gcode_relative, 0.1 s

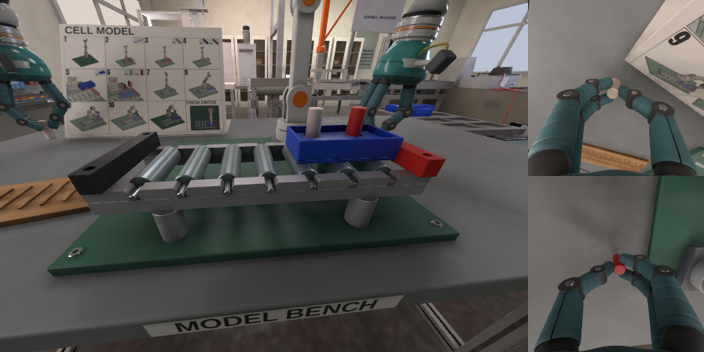R 567 -209 37, -1 6 -100, -18 98 7, 4, tips 0 -10 145, 12 12 146, -12 11 146. L 574 538 40, -4 5 -100, 64 -77 -6, 5, tips 0 11 144, 12 -12 146, -12 -10 145. Base. Head 3 30. Camera 188 6 138, 87 5 -50, 6 -100 0

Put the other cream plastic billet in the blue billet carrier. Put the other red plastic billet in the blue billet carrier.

T1 G91 G1 X0.8 Y-5.5 Z14.2 A0.0 B0.0 C0.0 S0.0
T2 G91 G1 X-3.3 Y-10.3 Z20.8 A0.8 B0.0 C0.0 S0.0
T2 M100 (index) 0.0 0.9 -1.0
T2 M100 (middle) 0.0 1.0 0.0
